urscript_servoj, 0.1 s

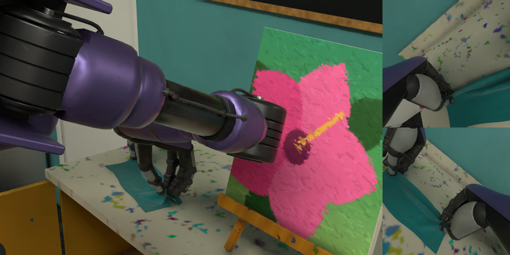R joints 65 -1 -98 97 24 -94 101, 602 177 49, 5 1 -100, 100 -1 5, 0, tips 27 73 215, 37 97 218, 7 95 218, -22 93 213, -48 97 191. L joints 20 40 -22 109 34 -85 28, 686 438 41, -20 0 -98, -98 1 20, 0, tips 26 -68 218, 37 -91 221, 7 -87 219, -22 -88 213, -48 -91 191. Torso joints 674. Camera -277 -1143 824, 56 75 -36, 80 -60 -2
servoj([1.1356, -0.0215, -1.7176, 1.6845, 0.4200, -1.6336, 1.7711]) # right
rq_move(255) # right
set_thumb([0.027, 0.073, 0.215]) # right
set_index([0.037, 0.097, 0.218]) # right
set_middle([0.007, 0.095, 0.218]) # right
set_ring([-0.022, 0.093, 0.213]) # right
set_little([-0.048, 0.097, 0.191]) # right
servoj([0.3409, 0.7039, -0.3812, 1.8978, 0.5973, -1.4812, 0.4862]) # left
rq_move(255) # left
set_thumb([0.026, -0.068, 0.218]) # left
set_index([0.037, -0.091, 0.221]) # left
set_middle([0.007, -0.087, 0.219]) # left
set_ring([-0.022, -0.088, 0.213]) # left
set_little([-0.048, -0.091, 0.191]) # left
set_torso([0.674])

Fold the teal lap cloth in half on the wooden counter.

servoj([1.1365, -0.0244, -1.7145, 1.6844, 0.4262, -1.6395, 1.7669]) # right
set_thumb([0.027, 0.079, 0.214]) # right
set_index([0.037, 0.092, 0.217]) # right
set_middle([0.007, 0.094, 0.218]) # right
set_thumb([0.027, -0.085, 0.214]) # left
set_index([0.036, -0.080, 0.217]) # left
set_middle([0.007, -0.084, 0.217]) # left
